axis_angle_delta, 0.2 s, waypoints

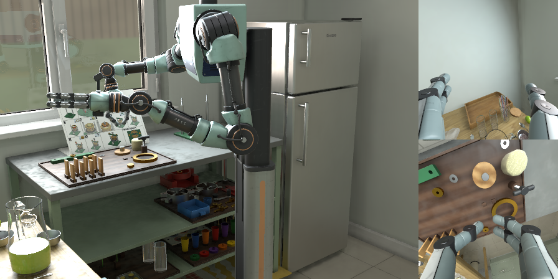R 366 -509 176, -17 23 -96, -98 -17 13, 16, tips 0 -17 145, 12 16 146, -12 16 147. L 550 251 417, 100 -3 8, -1 -98 -18, 126, tips 0 75 145, 12 -74 147, -12 -74 147. Base. Camera 395 1632 650, -20 -95 -26, -98 21 -1

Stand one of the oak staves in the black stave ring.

right position: 0.0 0.0 0.0; rotation: -0.32 -0.92 -0.22 0.1; gripper: 1.6; thumb: 0.0 0.0 0.0; index: 0.0 0.0 0.0; middle: 0.0 0.0 -0.1
left position: -0.1 0.1 0.0; rotation: 0.09 -0.46 0.88 0.1
base: 1.6 2.2 3.5
